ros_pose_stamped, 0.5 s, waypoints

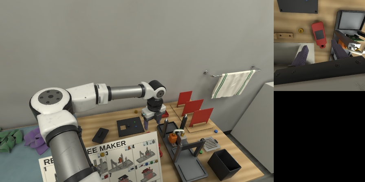R 654 -199 169, 0 0 -100, 27 -96 0, 68. Base. Camera 256 -20 679, 80 -19 -57, -23 -97 0
pose: {position: {x: 0.6539, y: -0.1990, z: 0.1687}, orientation: {x: 0.990, y: 0.138, z: 0.002, w: 0.001}}
gripper: {position: 0.0676}
base: {forward: 0.0000, left: 0.0000, turn_left: 0.000}

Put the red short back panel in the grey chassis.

pose: {position: {x: 0.6535, y: -0.1987, z: 0.2188}, orientation: {x: 0.990, y: 0.138, z: 0.001, w: 0.000}}
